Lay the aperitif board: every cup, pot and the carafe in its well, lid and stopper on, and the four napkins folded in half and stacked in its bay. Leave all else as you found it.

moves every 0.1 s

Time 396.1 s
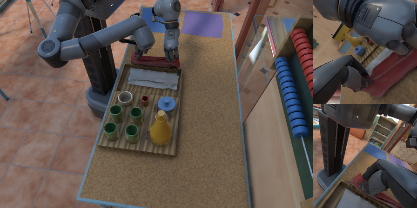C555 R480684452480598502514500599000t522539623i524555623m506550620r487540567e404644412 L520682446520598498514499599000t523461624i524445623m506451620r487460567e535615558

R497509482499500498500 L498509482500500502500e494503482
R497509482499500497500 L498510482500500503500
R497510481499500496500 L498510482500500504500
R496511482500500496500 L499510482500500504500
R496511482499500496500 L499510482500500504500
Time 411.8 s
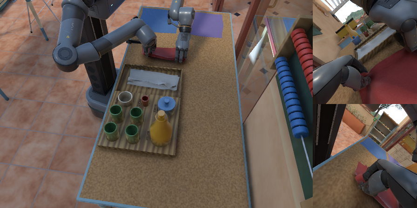C555 R491704479501600500514500599000t522539623i524555623m506550620r487540567e413652413 L532704471498599486514514598005t523457622i525435624m506435625r487460567e538627585

L500501501494500501500
L500501498496500500500
L500501495
L500500493
L500500493
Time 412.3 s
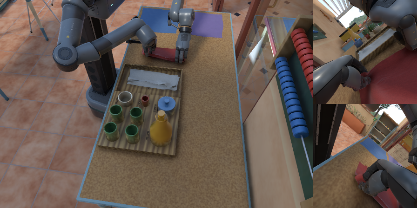C555 R491704479501600500514500599000t522539623i524555623m506550620r487540567e413652413 L533705470497598480514521597005t523457622i525435624m506435625r487460567e538630586

L500501493
L500500493
L500500494
L500501495
hold
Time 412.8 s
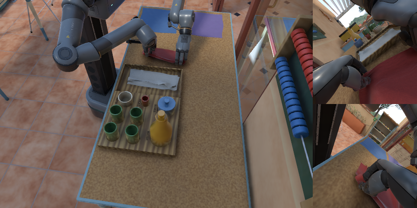C555 R491704479501600500514500599000t522539623i524555623m506550620r487540567e413652413 L532705466497598480514521597006t523457622i525435624m506435625r487460567e538631583

hold
hold
L501500500
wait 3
L500500500
Li500504500m500506498
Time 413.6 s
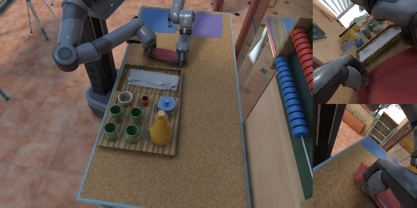C555 R491704479501600500514500599000t522539623i524555623m506550620r487540567e413652413 L533705466497598480514521597005t523457622i525435624m506435625r487460567e538631583

hold
Li500505499m500506498
Li499506499m500505499
Li500506499m500505499
Li500505499m500505499
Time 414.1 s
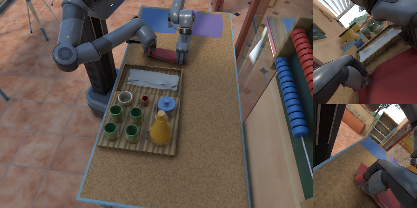C555 R491704479501600500514500599000t522539623i524555623m506550620r487540567e413652413 L532704466497598479514521597000t523457622i525441624m506444622r487460567e538631583

L500500500i499507498m500505498
Lm500505498
Lm500504498
Li499507498
Lm500502499
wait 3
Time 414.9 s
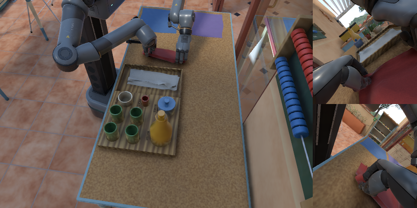C555 R491704479501600500514500599000t522539623i524555623m506550620r487540567e413652413 L532704466497598479514521597000t523459623i524443624m506450620r487460567e538631583

R500499500 L500499501501500500500
R500497499500500501500 L500496502502500499500
R500495499 L500491503504499498500
R500494498500500501500 L501487504506499497500i499507498
R499493498500500502500 L500485505508500497500e502477494
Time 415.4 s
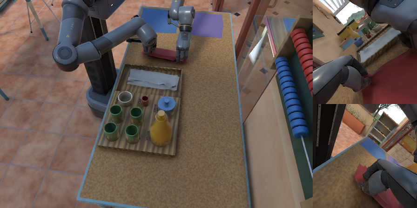C555 R491701478499600500514500599000t522539623i524555623m506550620r487540567e414651412 L533700468501599487514513598000t523460623i524444624m506451620r487460567e538627583

R499491498500500503500e504494497 L499483505509500496500e501475493
R499486497501500504500e503495498 L500481505508499496500e500478495
R499481495501500505500e506490497 L499480504507499495500i500505498
R497478496501500507500 L497479502504500494500
R496475496501500507500 L494476500502500494500
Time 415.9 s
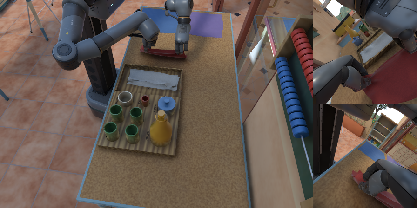C555 R490692477490599502514500599000t522539623i524555623m506550620r487540567e416647411 L532690470510599498513501599000t523460623i524444624m506451620r487460567e539616581

R495475496501500507500 L492475498500500494500i500506498
R494476496501500507500 L491476496499500493500
R492479494501500507500 L490478493499500493500
R490482492501500507500 L488481491500500494500
R491486491500500505500 L488485491500500496500
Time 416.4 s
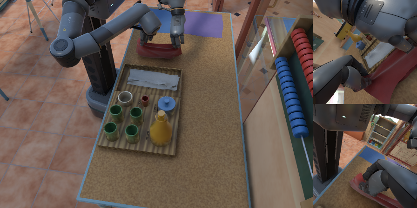C555 R485680473478597503514500599000t522539623i524555623m506550620r487540567e417641409 L527678467522597497513500599000t523460623i524444624m506451620r487460567e538611579

R492490492500500504500 L490489493500500497500
R494493494 L493492495499500497500
R497496497500500502500 L496495497
R498498499
hold
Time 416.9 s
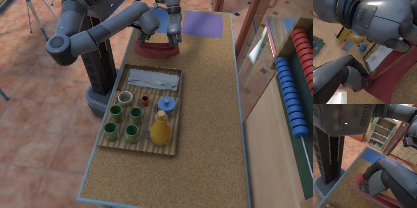C555 R483677471474597503514500599000t522539623i524555623m506550620r487540567e415638408 L524675465525597496513500599000t523460623i524444624m506451620r487460567e538609577

hold
hold
hold
L500500500
hold
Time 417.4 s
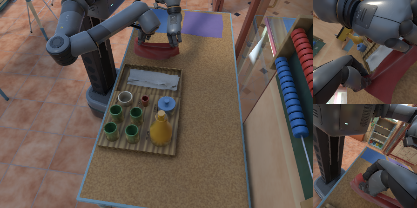C555 R483677471474597503514500599000t522539623i524555623m506550620r487540567e415638408 L524675465525597496513500599000t523460623i524444624m506451620r487460567e538610577

hold
hold
hold
hold
hold
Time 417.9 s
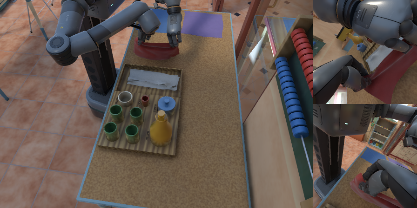C555 R483677471474597503514500599000t522539623i524555623m506550620r487540567e415638408 L524675465525597496513500599000t523460623i524444624m506451620r487460567e538610577

hold
hold
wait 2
R500501497 L499500497
R499502494 L499502494e499497492
R498504489 L498503488e499499487
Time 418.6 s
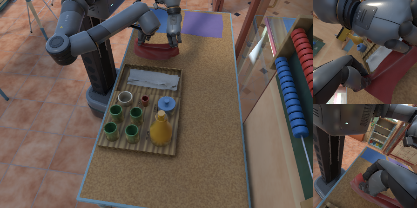C555 R483678470474597503514500599000t522539623i524555623m506550620r487540567e414638408 L524675464525597496513500599000t523460623i524444624m506451620r487460567e538609575

R497505485 L497504484500501499500
R497506482 L496506481
R497507481 L496506480
R497507480 L497506480500500500500
R497508480500500499500 L497507480500500501500
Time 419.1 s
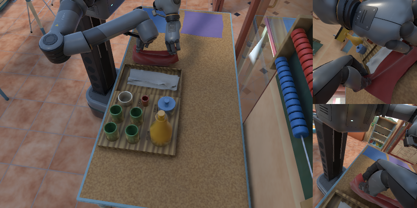C555 R481681462474597504514500599000t522539623i524555623m506550620r487540567e409635409 L522678455526597497514500599000t523460623i524444624m506451620r487460567e537612565

R497509480500500498500 L497508481500500502500
R497508481500500497500 L497509481500500502500
R496508481499500497500 L498509481500500503500
R496509481499500497500 L498509481500500503500
R497510481499500497500 L498509481500500503500
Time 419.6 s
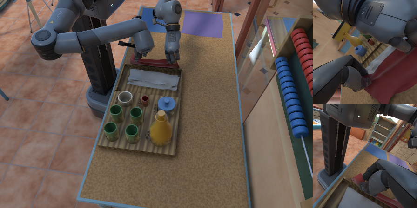C555 R479686450479598503514499599000t522539623i524555623m506550620r487540567e403632410 L521683443521598498514499599000t523460623i524444624m506451620r487460567e534616554

R497510481499500496500 L498510481500500504500e493505482
R497510482499500496500 L498510482500500504500
R497510482499500496500 L498511482500500504500
R496511482499500495500 L498512482500500505500
R496512483499500495500 L499512483500500505500
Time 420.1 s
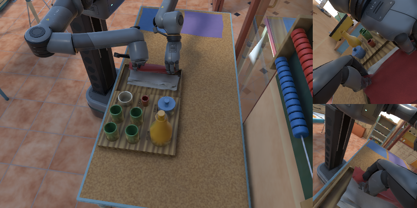C555 R478691440486599502514500599000t522539623i524555623m506550620r487540567e398630411 L520689434514599499514500599000t523460623i524444624m506451619r487460567e530620544

R496512484499500495500 L499512483500500505500
R497512484499500494500 L499512484501500505500
R497511486499500494500e491494502 L499511487501500505500
R497509489499500495500 L499510489500500505500e491510489
R499506493499500496500 L500507493500500504500
